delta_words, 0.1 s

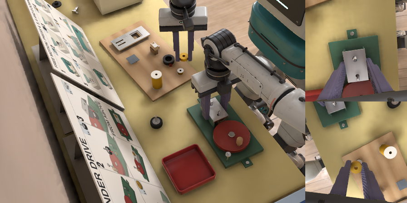R 30 832 819, 0 100 0, -100 0 4, 25. L 109 895 657, 0 100 0, 91 0 42, 47. Base. Camera 931, -6 79 61, 100 8 0

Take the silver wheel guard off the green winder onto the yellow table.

R right 0 close 25 L up 8 tipaway 0 close 10 B500500500
